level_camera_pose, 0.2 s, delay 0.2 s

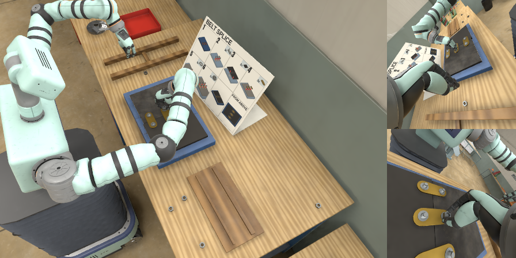R -120 974 758, 0 100 0, -97 0 24, 5, tips 13 26 104, 13 51 105, 5 37 60. L -276 884 966, -1 100 0, -78 -1 63, 0, tips 11 -40 102, 18 -37 104, 3 -41 105. Base. Camera 1887, 0 83 55, 100 0 0
R470744440500600500403500524005t500500500i500500500m500500500 L431721491499600500422499563000t500500500i500500500m500500500 B500500500

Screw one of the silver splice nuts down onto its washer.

R470744439500600499432500573000t501510497i501490497m500500495 Lt504493497i499504498m501504498
